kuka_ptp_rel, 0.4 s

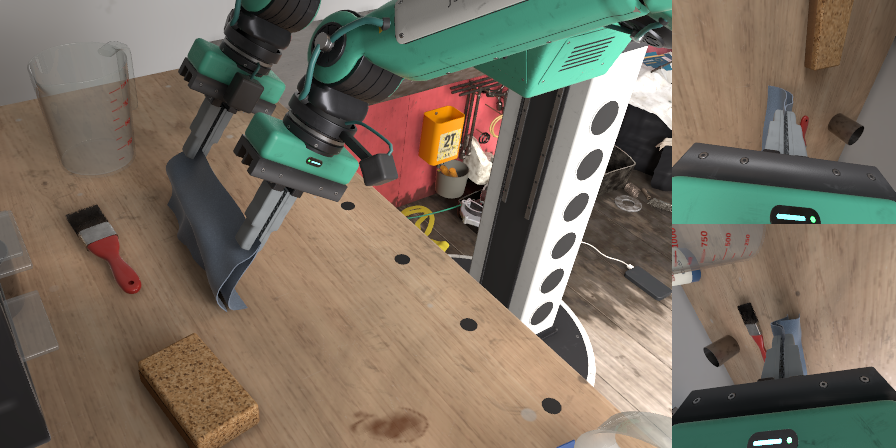R joints 97 14 -99 106 62 -85 9, 593 31 81, 54 -4 -84, -84 7 -54, 3. L joints -53 140 41 119 68 -47 -8, 609 216 81, 53 -4 -85, 84 -7 53, 3. Torso joints 589. Camera 830 706 523, -43 -65 -62, -85 52 4

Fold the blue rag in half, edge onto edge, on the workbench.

R: PTP_REL {A1 -0.97, A2 -1.55, A3 -1.36, A4 7.73, A5 -1.23, A6 -3.54, A7 8.75}
R: GRIP(4.3)
L: PTP_REL {A1 -0.36, A2 -4.16, A3 -1.27, A4 10.05, A5 -9.39, A6 -4.31, A7 8.48}
L: GRIP(4.0)
